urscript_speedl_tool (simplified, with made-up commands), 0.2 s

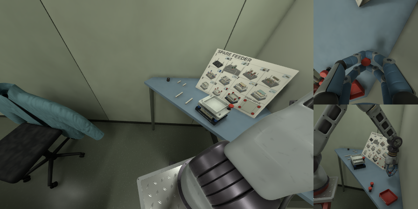R 645 465 259, 0 100 0, 96 0 27, 0, tips 18 -5 145, 18 5 146, -18 5 146, -18 -5 146. Base. Camera 527, 0 73 69, 100 0 0

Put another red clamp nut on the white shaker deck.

speedl(in_tool([0.049, -0.080, -0.070, 0.00, 0.00, -1.00]), a=5)
rq_move(255)
set_thumb([0.000, 0.000, 0.000])
set_index([0.000, 0.000, 0.000])
set_middle([0.000, 0.000, 0.000])
set_ring([0.000, 0.000, 0.000])
set_base([0.000, 0.000, 0.00])
